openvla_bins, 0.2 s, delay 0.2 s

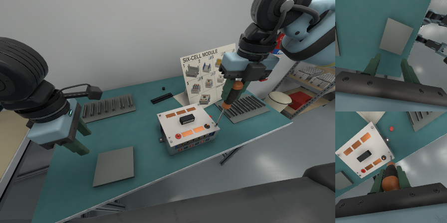R 200 -52 353, 2 68 73, 100 -3 1, 29. L -232 83 312, 0 69 72, 35 68 -64, 52. Base. Head -9 47. Camera 477, 0 -68 -73

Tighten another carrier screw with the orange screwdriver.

128 130 129 130 174 177 0 128 128 128 128 128 128 121 128 128 128 128 128
